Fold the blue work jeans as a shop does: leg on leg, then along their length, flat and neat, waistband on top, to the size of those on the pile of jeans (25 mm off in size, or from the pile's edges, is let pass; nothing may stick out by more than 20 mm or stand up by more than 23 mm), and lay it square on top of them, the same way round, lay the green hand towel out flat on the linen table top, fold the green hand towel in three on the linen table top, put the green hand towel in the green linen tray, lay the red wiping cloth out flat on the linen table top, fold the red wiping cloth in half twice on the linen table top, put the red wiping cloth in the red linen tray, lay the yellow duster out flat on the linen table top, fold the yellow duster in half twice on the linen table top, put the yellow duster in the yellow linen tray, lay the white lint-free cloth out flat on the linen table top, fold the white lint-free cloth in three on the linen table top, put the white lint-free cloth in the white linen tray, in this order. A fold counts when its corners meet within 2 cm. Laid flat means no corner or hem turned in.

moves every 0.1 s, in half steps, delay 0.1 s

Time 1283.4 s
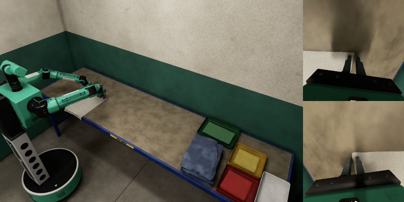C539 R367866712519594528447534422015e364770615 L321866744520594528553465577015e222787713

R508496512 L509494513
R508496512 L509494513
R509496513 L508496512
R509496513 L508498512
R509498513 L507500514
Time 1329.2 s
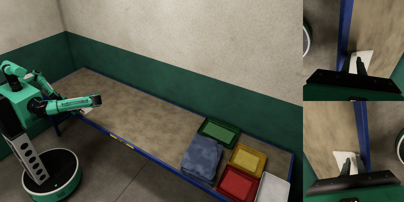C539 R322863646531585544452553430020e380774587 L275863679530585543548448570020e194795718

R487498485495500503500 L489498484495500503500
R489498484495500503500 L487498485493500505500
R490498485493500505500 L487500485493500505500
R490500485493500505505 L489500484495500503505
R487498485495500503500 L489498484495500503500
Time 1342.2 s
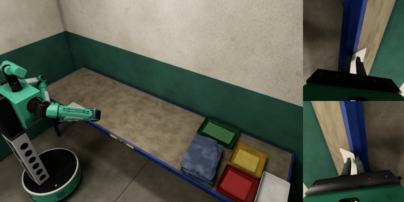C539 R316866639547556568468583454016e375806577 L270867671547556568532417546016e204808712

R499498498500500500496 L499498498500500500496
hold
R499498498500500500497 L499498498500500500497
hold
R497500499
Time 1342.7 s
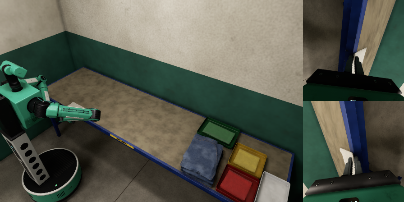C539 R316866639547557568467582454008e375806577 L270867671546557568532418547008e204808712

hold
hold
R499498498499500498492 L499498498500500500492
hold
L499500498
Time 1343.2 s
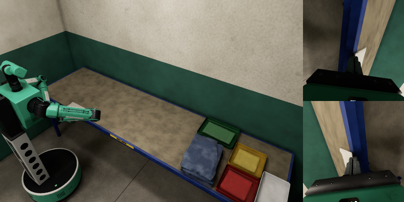C539 R316866639547557568468582453002e375806577 L270867671546557568532418547002e204808712

hold
hold
hold
R501490502497500502500 L499490503497500502500
R503480505493500505500 L502480506493500505500
R503470508490500507500 L506470508489500505500
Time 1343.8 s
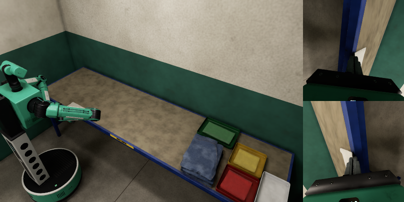C539 R317865639546558567467581452002e375806577 L270865671546558567533419548002e203807712

R505464511488500508500 L507464510487500506500
R510464515487500509500 L509462513487500509500
R511464516487500509500e516454501 L510464515487500509500e488456518
R511466519487500509500e514454503 L513466518487500509500
R514466520487500509500e513456498 L513466518487500509500
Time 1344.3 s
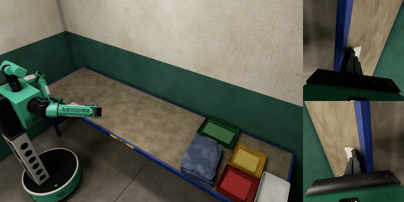C539 R319856643541569560461572443002e379796577 L272857675541569560539428557002e200798716

R514466520487500509500e512456496 L513466518487500509500
R513466518487500509500e510458498 L514466520487500509500
R513468518487500509500e509460499 L513468523488500508500
R514468520488500508500e508462497 L512468521488500508500
R513466523488500508500 L515466521488500508500
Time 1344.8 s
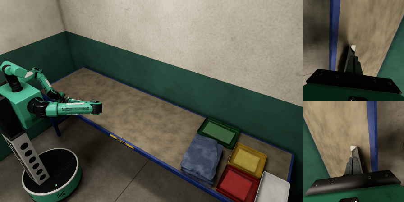C539 R323848649535579550455561435002e382785576 L276848681535579551545438565002e196788720

R512466521488500508500 L515468521488500508500
R515468521491500508500 L514470520488500508500
R515468521490500507500 L515468521489500505500
R515470521488500508500 L515468521489500505500
R512468521488500508500 L513468523490500507500
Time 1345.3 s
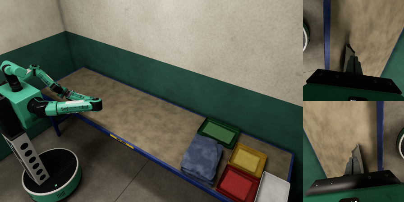C539 R327840654529585543451552430002e383776576 L280841686529585543548448571002e194780721

R513466518490500507500 L511466519490500507500
R511462516492500506500 L510464515490500507500
R508460512493500505500 L508460512492500506500
R504456509495500503500 L506458508495500503500
R502456506495500503500e499470506 L503456508497500502500e501470502
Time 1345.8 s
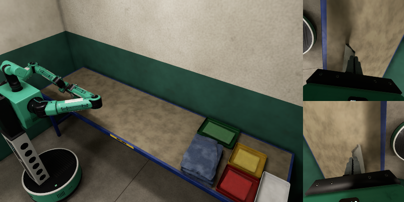C539 R330830659524591535448542425002e384769576 L284830691524591534551458575002e193773722

R502456503495500503500 L502456506495500503500
R502454503495500503500 L502454503495500503500
R502454503495502503500 L502456503495500503500
R503456505495500503500 L503456505
R503456505497500502500 L502456506497500502500
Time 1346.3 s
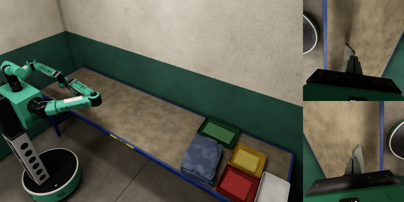C539 R331818661521593530447537424002e383762577 L285819693521593530553463577002e193766722

R502454503496500501500 L501454504495500503500
R501454504494500502500 L501456504495500503500
R502454506495500503500 L503456505495500503500
R501458504497500502500 L502458503495500503500
R502466503497500502500 L501464502
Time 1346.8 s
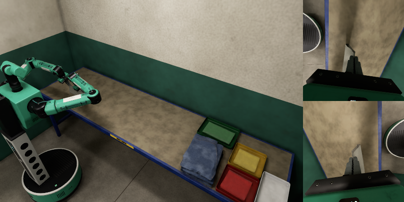C539 R332807663518595526446532422002e383757577 L286807695518595526554468578002e193760722

R501474502 L500474500498500501500
L500486500
R499494498
R499498498
hold
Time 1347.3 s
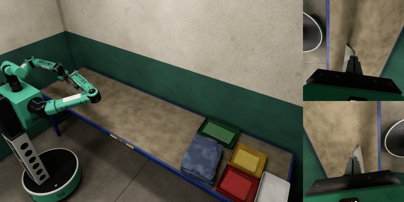C539 R333802663517595525446531422002e382754578 L286803695518595525554469579002e193758721

hold
hold
hold
hold
hold
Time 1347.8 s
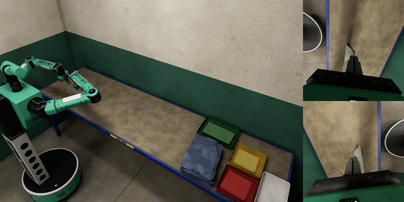C539 R333802663517595525446531422002e382754578 L286803695518595525554469578002e193758722

hold
B500499500
B500496500
B501491500
B502486500
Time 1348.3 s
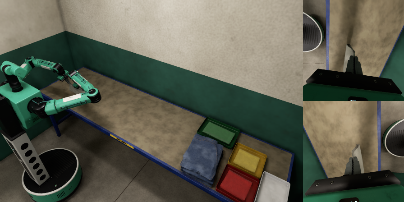C539 R333802663518595525446531422002e383754577 L287803695518595525554469579002e194758721

B502481500
B502476500
B503472500
B503467500
B504463500
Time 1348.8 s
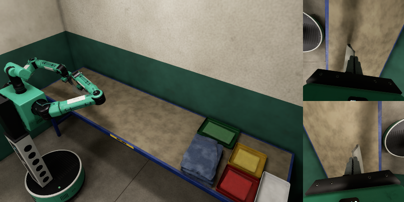C539 R344802657518595525446531422002e393754572 L298803689518595525554469579002e204758716

B504459500
B505455500
B505452500
B505448501
B506444501
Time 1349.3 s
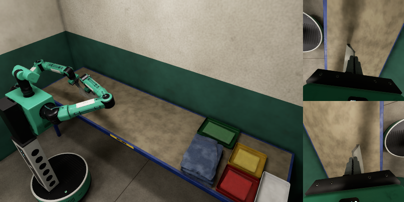C539 R366802645518595525446531422002e413754561 L319803677518595525554469579002e224758705

B506440500
B506438500
B507436500
B507433500
B507432500
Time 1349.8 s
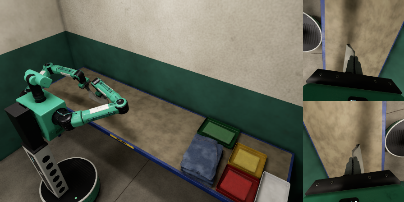C539 R392802631518595525446531422002e441754546 L345803663518595525554469579002e252758689

B507429500
B508428500
B508425500
B508425500
B507425500
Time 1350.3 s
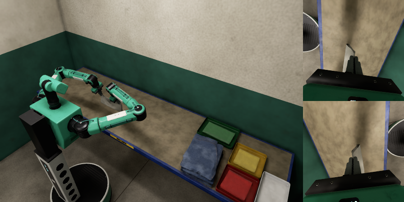C539 R429802611517595525446531422002e476754527 L383803642518595525554469579002e286758670

B507424501
B508426501
B508425500
B508427500
B507427500
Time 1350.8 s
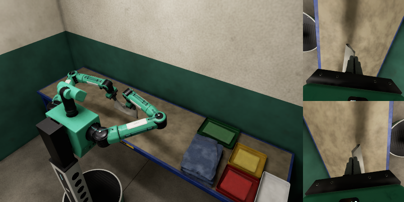C539 R465802591517595525446531422002e511754508 L418803623517595525554469579002e322758651

B507427500
B507430500
B507432500
B507434500
L497498499 B507437501
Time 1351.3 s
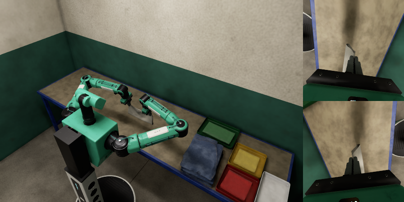C539 R499802572517595525446531422002e545754489 L452803604517595525554469579002e356758632

B507439501
B506442500
B505446500
B505448500
B505453500
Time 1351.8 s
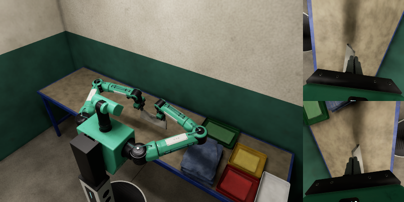C539 R527802557517595525446531421002e574754474 L480802589517595525553469579002e384758616

B505456500
B504461500
B503465500
B503469500
B503474500
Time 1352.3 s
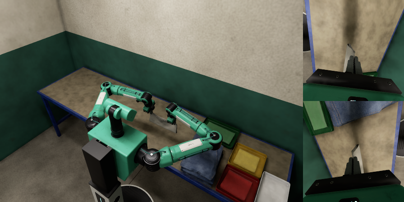C539 R546802547517595525446531421002e594754463 L499803579517595525553469579002e404758605

B502478500
B502483500
B502488500
B501492500
hold
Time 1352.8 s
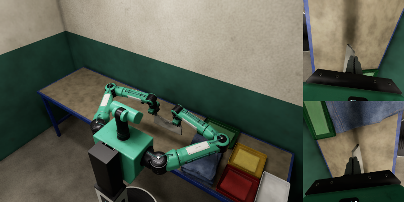C539 R554802542517595525446531421002e604754458 L508802574517595525553469579002e414758600

B503496495
B508491485
B513484475
B518478466
B523472457
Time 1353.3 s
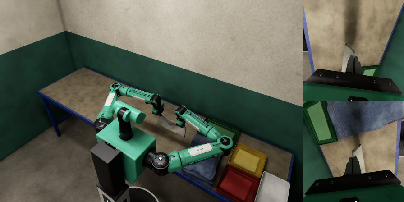C539 R565802537519595524442531424002e609754451 L520802572519595524557469576002e425758601

B526467449
B530461441
B533457434
L503498494501500501500 B535453429
B537450424
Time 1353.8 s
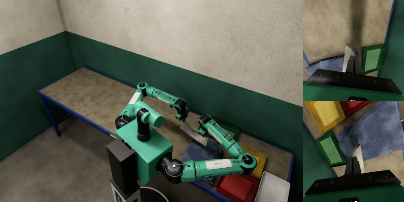C539 R602802514523595520429531437002e630754419 L564803556523595520571469564002e480758603

B539448422
B539447420
B540446418
B539447420
B538448422
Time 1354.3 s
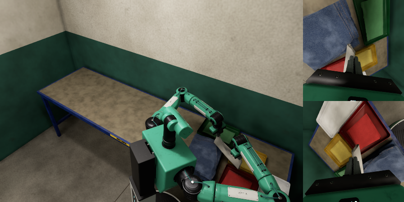C539 R653802458528595512412530463002e648754365 L631803510528595512588470537002e559757585

B537451425
B535454429
B532457435
B529462443
B526467449
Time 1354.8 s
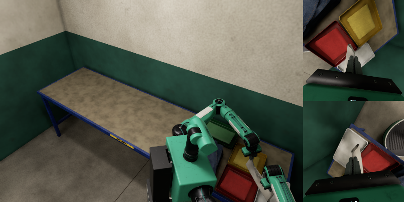C539 R679802403530595504406530487002e649754313 L672803459530595505594470513002e624757549

B521473458
B517479467
B512485477
B507492486
hold
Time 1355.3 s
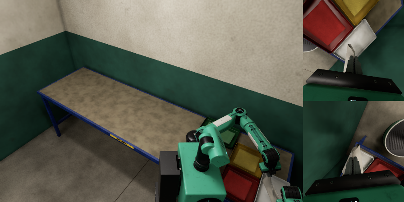C539 R686802374531595500405531500002e644754286 L686803430530595501595470500002e654757523

hold
hold
hold
hold
hold
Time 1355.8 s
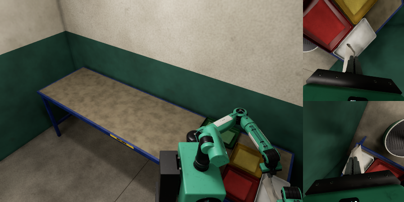C539 R686802373531595500405531500002e644754284 L686802430531595500595469500002e655757521

hold
hold
hold
hold
hold
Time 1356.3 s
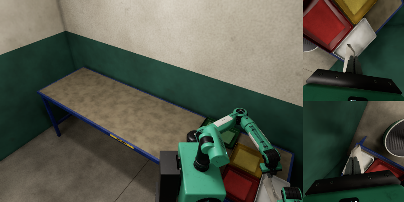C539 R686802373531595500405531500002e644754284 L686803430531595500595469500002e655757521

hold
R502498504500504500500 L510500504500504500500
R508500506500506498500 L522500506500506498500
R516502508500510498500 L534502508500510498500
R518504510500512498500 L542504508500512498500
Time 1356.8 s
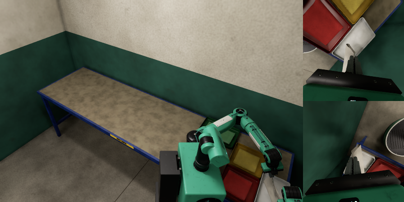C539 R688802374531595499405531503002e645754285 L690803431531595499595469497002e655758522

R518504510500512500500 L544504508500512498500
R518504508500514498500 L544502508500514498500
R518504508500514498500 L544502506498514498500
R518504510500512498500 L544502506498512498500
R520506510500512498500 L544504506500512498500
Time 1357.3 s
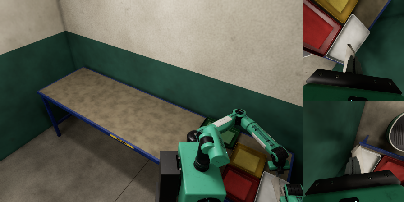C539 R693804376532595495406532515002e648755290 L702804432531595495594468486002e655760523

R520506510500512498500 L544506506500514498500
R520506510498512498500 L544508506500514496500
R522506512498512498500 L544508506500512496500e504504494
R522508512500512498500 L544508506500510498500
R522510512500512496500 L544508504498510498500
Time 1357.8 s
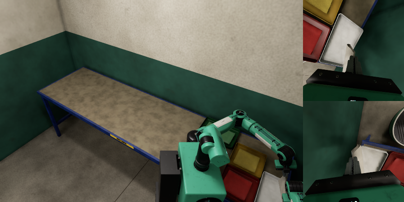C539 R699806379532594491409533524002e652755296 L714806434532594492591467476002e655762522

R522512510500512496500 L542510504498512496500
R520510510500512498500 L542510506500512496500
R520512512500512498500 L542510506500512496500
R520512512498512498500 L542512504498512498500
R520514512498512496500 L542514502498512498500
